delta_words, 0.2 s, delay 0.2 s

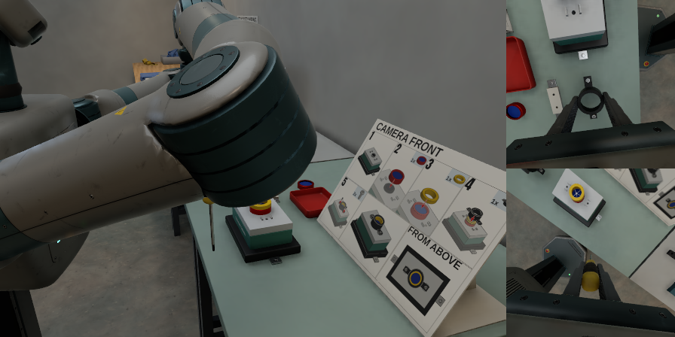R -78 273 613, 0 100 0, 71 0 -71, 29. L -53 454 1020, 0 100 0, -96 0 -29, 59. Base. Camera 511, 0 37 93, 100 1 0

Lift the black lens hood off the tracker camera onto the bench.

R right 0 close 9 L left 2 down 33 away 5 tipaway 0 close 10 B500500500
